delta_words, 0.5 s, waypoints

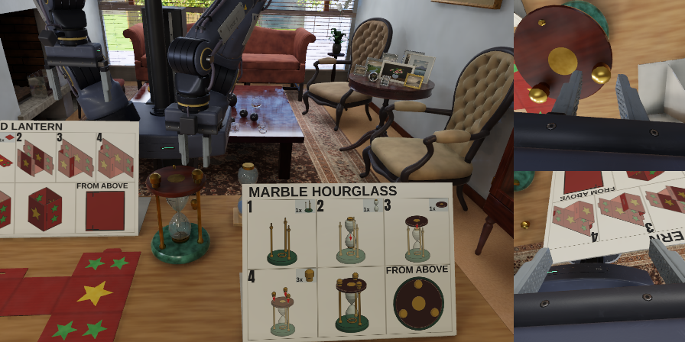R -412 267 878, 0 100 0, -100 0 2, 110. L -123 364 741, 0 100 0, 99 0 -16, 38. Base. Camera 615, 2 46 89, 100 -3 0

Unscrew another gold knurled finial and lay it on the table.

R right 0 L down 5 near 1 cw 11 B500500500
